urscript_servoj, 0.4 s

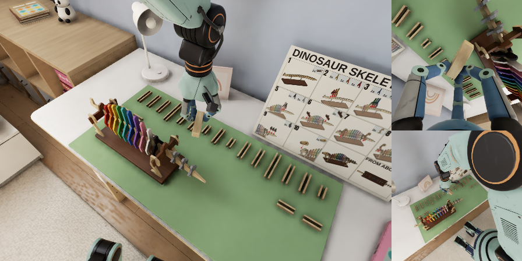R joints 17 25 100 5 46 -116, 459 -139 164, -1 1 -100, -10 99 1, 13, tips 0 -22 146, 6 8 143, -6 8 144. Torso joints 168. Base. Camera 69 -253 600, 60 18 -78, 29 -96 0
servoj([0.2895, 0.4296, 1.7421, 0.0878, 0.7950, -2.0192])
rq_move(232)
set_thumb([0.000, -0.022, 0.146])
set_index([0.006, 0.008, 0.143])
set_middle([-0.006, 0.008, 0.144])
set_torso([0.168])
set_base([0.000, 0.000, 0.0000])

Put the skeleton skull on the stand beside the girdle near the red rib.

servoj([0.1484, 0.4189, 1.7256, 0.0835, 0.8280, -1.4189])
rq_move(255)
set_thumb([0.000, -0.006, 0.139])
set_index([-0.003, -0.001, 0.136])
set_middle([0.005, -0.003, 0.135])
set_base([0.000, 0.000, -0.0001])
